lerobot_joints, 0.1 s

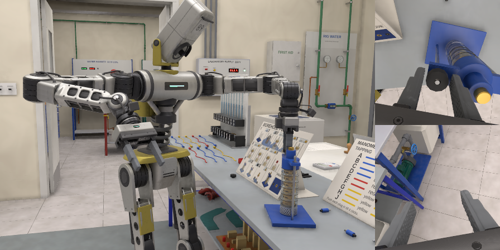R joints 76 90 -87 128 47 -48 -126, 454 -360 258, 72 1 -69, 1 -100 0, 65. L joints 92 37 -96 84 92 -85 -88, 512 190 232, 0 0 -100, 71 -71 0, 37. Torso joints 480. Base. Camera 1182 -833 476, -76 63 -13, 64 77 1
{"right_j1.pos": 75.6, "right_j2.pos": 90.4, "right_j3.pos": -86.9, "right_j4.pos": 127.7, "right_j5.pos": 46.9, "right_j6.pos": -47.7, "right_j7.pos": -125.5, "right_grip.pos": 59, "left_j1.pos": 92.4, "left_j2.pos": 37.1, "left_j3.pos": -96.0, "left_j4.pos": 84.0, "left_j5.pos": 92.2, "left_j6.pos": -85.5, "left_j7.pos": -88.4, "left_grip.pos": 34, "t1.pos": 479.8, "forward.pos": 0.0, "left.pos": 0.0, "turn_left.pos": 0.0}

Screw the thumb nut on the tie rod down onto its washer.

{"right_j1.pos": 75.7, "right_j2.pos": 90.4, "right_j3.pos": -86.7, "right_j4.pos": 127.8, "right_j5.pos": 47.3, "right_j6.pos": -47.9, "right_j7.pos": -125.8, "right_grip.pos": 59, "left_j1.pos": 93.4, "left_j2.pos": 37.0, "left_j3.pos": -97.2, "left_j4.pos": 84.0, "left_j5.pos": 93.0, "left_j6.pos": -85.1, "left_j7.pos": -61.4, "left_grip.pos": 34, "t1.pos": 477.8, "forward.pos": 0.0, "left.pos": 0.0, "turn_left.pos": 0.0}
